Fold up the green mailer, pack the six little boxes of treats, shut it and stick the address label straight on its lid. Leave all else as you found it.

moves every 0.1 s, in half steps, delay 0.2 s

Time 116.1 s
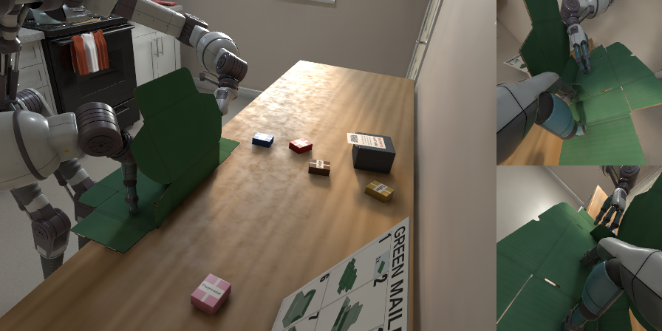C532 R448634434517598494545498590119t521486651i530630654m506631654e326593376 L479631503499598478507522597062t521455653i533374655m506370655e445576644

L472500471500478500500m500499499
L476500469500480500500m500498499
L474500468500480500500m501496498
L465498469500480500500m501495498
L462498470500482500500m501496499
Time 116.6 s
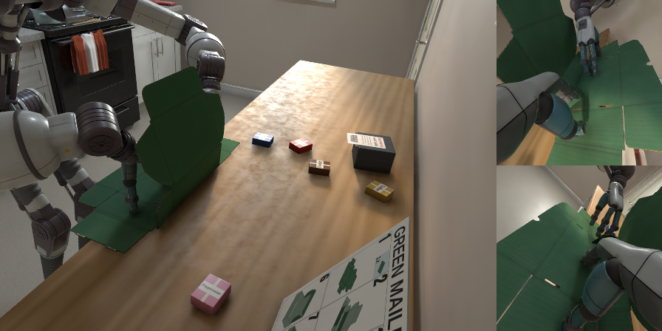C532 R448634434517598494544498590119t521487651i530629654m506630654e326593376 L472631495503598479487521597062t521455653i533374655m506370654e444579643

L476500473501484498500m500498501e499524481
L493502480501488498500m500501502
Rm500497501 Lm499505503
Ri500501500 L501502498m499507502
Lm499507501
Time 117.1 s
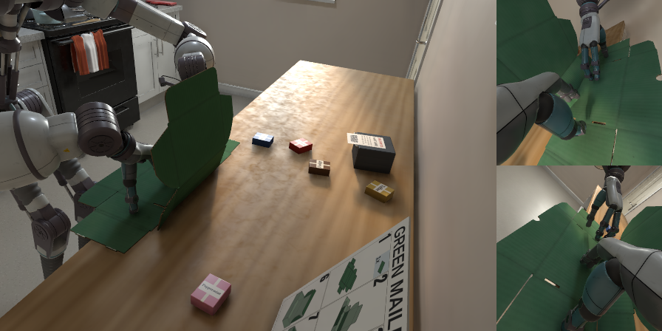C532 R448634434517598494544498590119t521487651i530629654m506630655e326593376 L466631490506598480475521594062t521454653i533373655m506370656e444585639

Rm499497500 Lm499503499
Lm500498497
Lm500492496
Lm501488496
Ri501499500 Lm502486497
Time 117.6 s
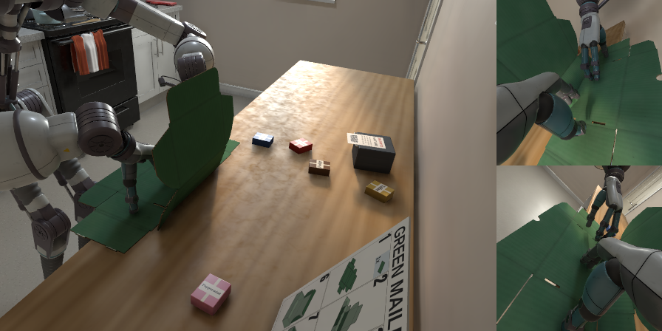C532 R448634434517598493544498590119t521487651i530630653m505630654e326593376 L466631490506598480475521594061t522454653i533373655m505372654e443585639

Rt503504501 Lm502492500
Rm500498501 Lm501501503
Lm500508505
Rm501498501 Lm499511504
Lm498515503
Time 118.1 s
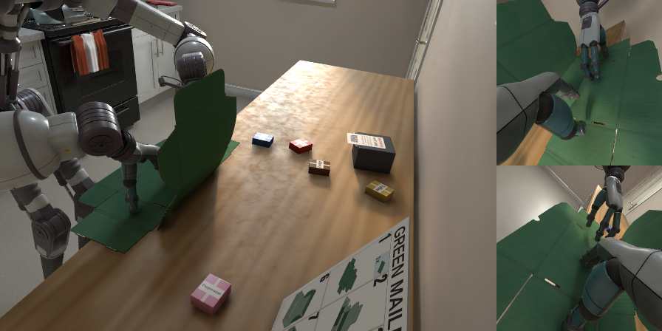C532 R448634434517598494544498590119t522487651i530630653m505630655e326593376 L466631490506598479475521594065t522455653i533373655m507365655e443585639

Lm497513501
Ri500499500 Lm497505499
Ri499497501 Lm498494496
Ri499495501m500499500 Lm501491496
Ri499493502 Lm504488496
